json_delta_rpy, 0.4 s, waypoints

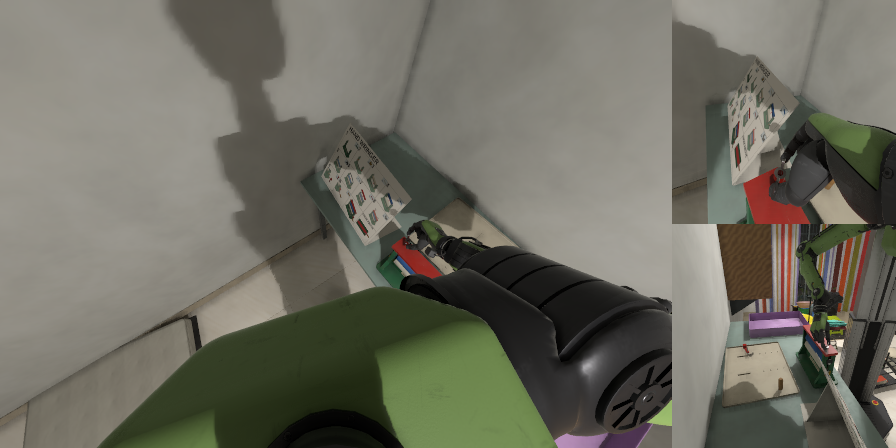R 304 -332 228, 19 35 -92, 89 -46 1, 20, tips 15 22 124, 15 70 125, 6 45 63, -10 42 56. Base. Camera 109 -19 909, 42 -13 -90, -29 -96 0

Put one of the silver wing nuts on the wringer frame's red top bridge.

{"arm": {"position": {"x": 0.2, "y": -0.2, "z": -5.2}, "rotation": {"roll": 0.0, "pitch": 0.0, "yaw": -1.5}, "grip": 0.05, "thumb": {"thumb_x": 1.7, "thumb_y": 18.2, "thumb_z": -4.1}, "index": {"index_x": 1.7, "index_y": -17.3, "index_z": -4.2}, "middle": {"middle_x": 0.0, "middle_y": 0.0, "middle_z": -0.1}, "ring": {"ring_x": 0.0, "ring_y": -0.8, "ring_z": 0.5}}}
